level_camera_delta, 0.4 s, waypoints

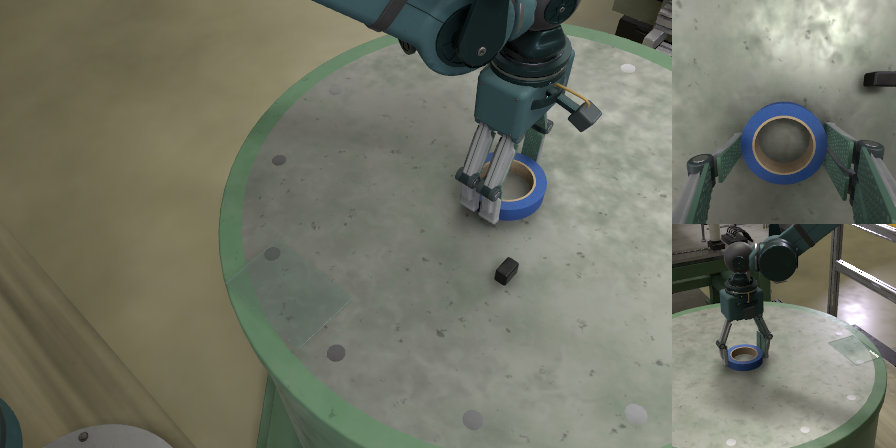R 180 682 583, 0 100 0, -71 0 -71, 110. Camera 707, -8 79 60, 100 10 0

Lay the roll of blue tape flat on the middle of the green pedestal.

R500500500500500500525
